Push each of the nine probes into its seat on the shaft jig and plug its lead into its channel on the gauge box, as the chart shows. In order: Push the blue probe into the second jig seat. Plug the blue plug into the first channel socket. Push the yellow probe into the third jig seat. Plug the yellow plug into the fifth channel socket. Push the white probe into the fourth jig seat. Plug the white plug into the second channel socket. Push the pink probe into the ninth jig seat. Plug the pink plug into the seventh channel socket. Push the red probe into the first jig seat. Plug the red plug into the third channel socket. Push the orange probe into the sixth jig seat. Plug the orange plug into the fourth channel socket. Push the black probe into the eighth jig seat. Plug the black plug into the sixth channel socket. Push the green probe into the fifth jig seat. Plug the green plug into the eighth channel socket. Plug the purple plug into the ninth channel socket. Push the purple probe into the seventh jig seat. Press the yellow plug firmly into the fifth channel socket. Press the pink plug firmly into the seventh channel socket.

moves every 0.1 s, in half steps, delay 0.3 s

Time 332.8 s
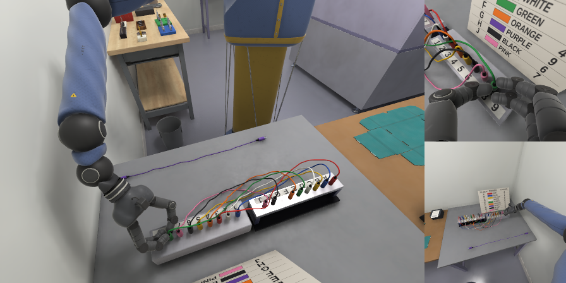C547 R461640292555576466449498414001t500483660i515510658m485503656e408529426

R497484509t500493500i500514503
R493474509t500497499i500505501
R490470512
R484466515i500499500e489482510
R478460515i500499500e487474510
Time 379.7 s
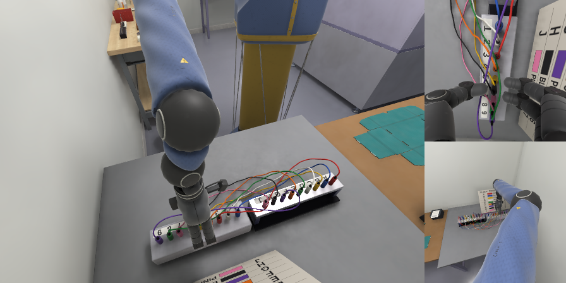C547 R485631299500600500530500405028t500474659i515525660m485525660e465511402

R501522504
R503522504
R502520502
R502516502
R502510502
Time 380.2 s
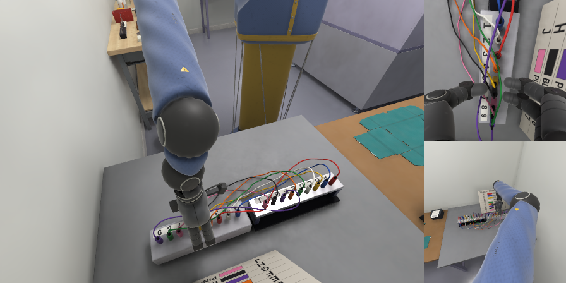C547 R484635299500600500530500405028t500474659i515525660m485525660e465514402

R503506504
hold
hold
hold
hold
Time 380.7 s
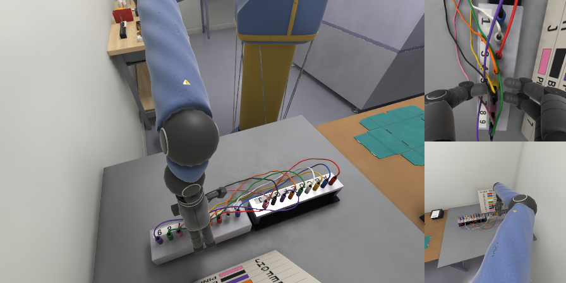C547 R484639299500600500530500405028t500474659i515525660m485525660e466517401

hold
R504496501
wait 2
Rt500499499
hold
R503498504
R501504504
R501510506498498500500
R501508504t500500501
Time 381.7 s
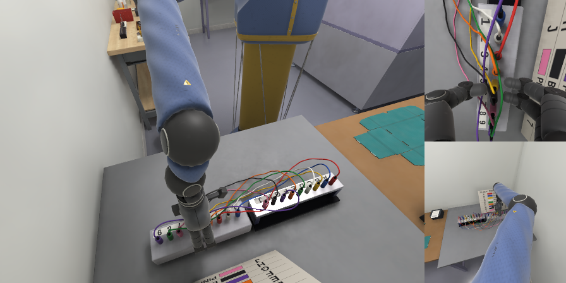C547 R484639299500600500530500405029t500473658i515525660m485525660e466517401

hold
Rt500501501
hold
Rt500504500i500496500m500496500
R503498504t500505500i500495500m500495500
Ri500495500m500495500
Rt500503500i500495500m500495500
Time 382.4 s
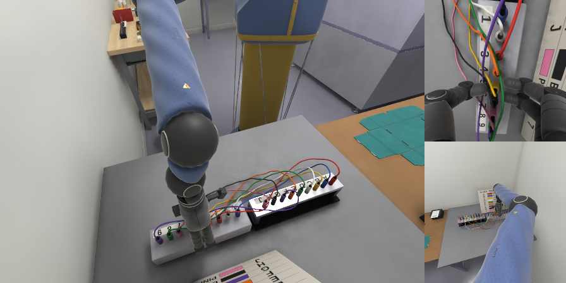C547 R484641299500600499531499405029t500474659i515525660m485525660e466518402

Rt500503500i500495500m500495500
Rt500503500i500495500m500495500
Rt500504500i500495500m500495500
Rt500504500i500495500m500495500
Rt500504500i500495500m500495500
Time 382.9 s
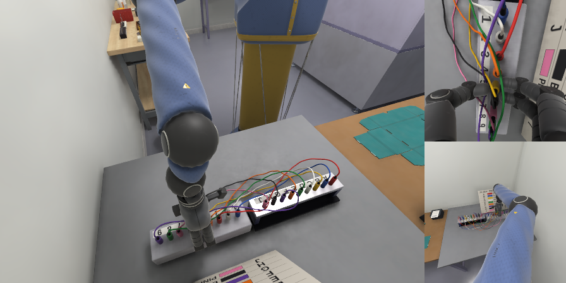C547 R484641300500600499531499405016t500479659i515518660m485518660e465518402

Rt500499500i500495500m500498500
Ri500495500m500500499
Rt500498499i500494499
Ri500494499
Rt500502499i500497499
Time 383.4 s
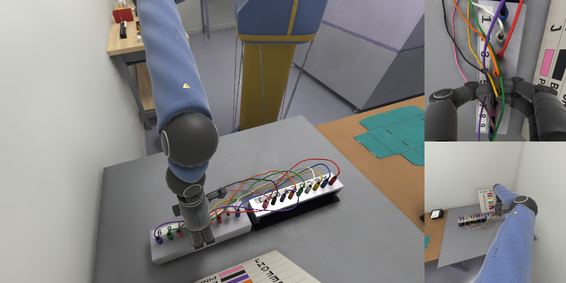C547 R484641299500600499531499405006t500483659i515511660m485512661e465518402

Rt500505498i500498498m500498499
Rt500507498i500497498m500496499
hold
Rt500505498i500496498m500496499
Rt500506497i500495497m500495498
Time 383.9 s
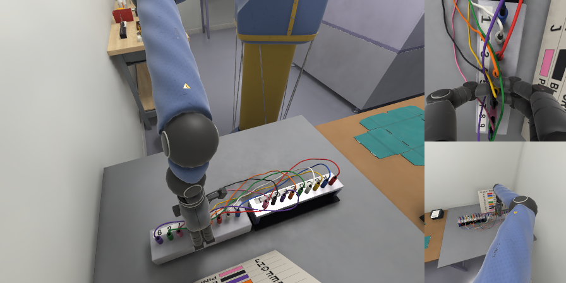C547 R484641299500600499531499405005t500482658i515507660m485512660e465518402

Ri500494497
Rt500506497m500495498
Rt500506497
R503498504502502502500m500495498
hold
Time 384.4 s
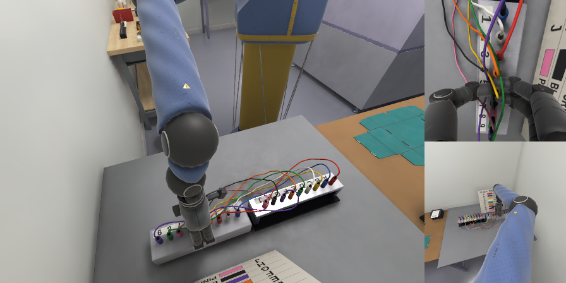C547 R484641299500600499531499405001t500485658i515506660m485511660e465518402

hold
hold
R503502504t500506497
R502504502
R502504502t500507497i500495498m500494498
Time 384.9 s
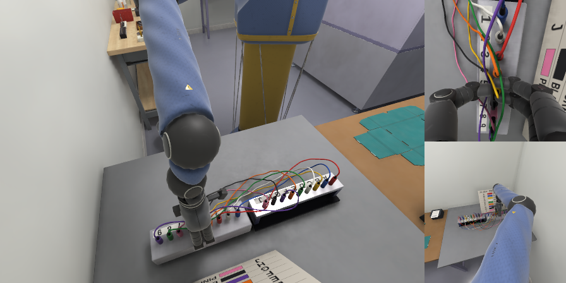C547 R484641300499600500530501405000t500485658i515505659m485510660e467518401

R503506504i500494497m500493497
R503508504t500508496
R503510504i500494497
R502512502
R502512502
hold
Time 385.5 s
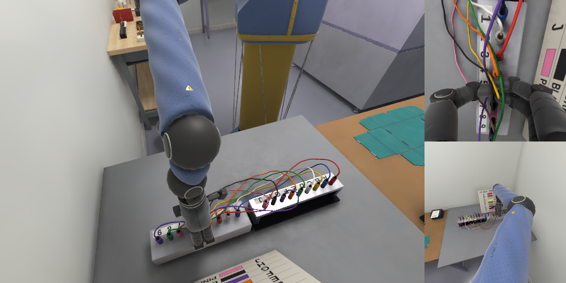C547 R484642300499600500530500405000t500486657i515504659m485510659e467519401

hold
R503506504t500505498i500498499m500495498
R503502504t500497501i500508501m500504500
Rt500488503i500513501m500514501
R503500504t500485502i500519502m500517501
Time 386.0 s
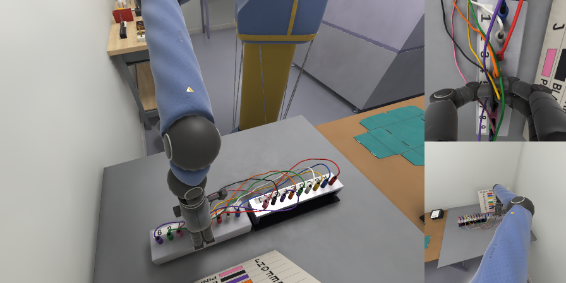C547 R484642300499600500530501405000t500486656i515503658m485510659e468519401

Rt500486502i500519503m500516502
R503492504t500491501i500516502m500508501
R503492504t500498500i500508500m500502500
Ri500503500
Rt500502500
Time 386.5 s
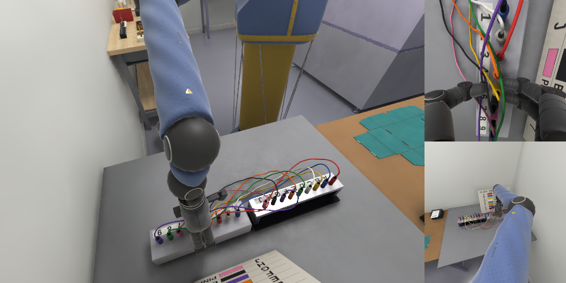C547 R484643300499600500530501405032t500471659i515523660m485527660e467519401

R502494502i500499500
R502484502t500501500
R502472502
R498462502e508480497
R492458501
R479452495
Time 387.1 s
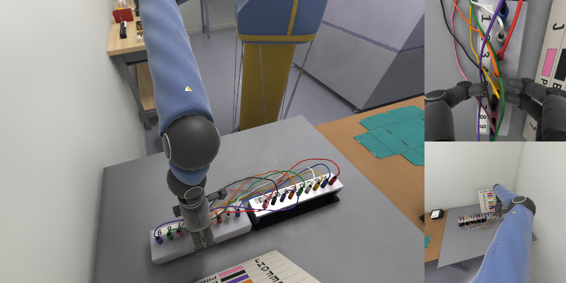C547 R484641300499600500530501405035t500471659i515527660m485528660e467518401

R467452493
R456458488
R454466488
R471478492
hold
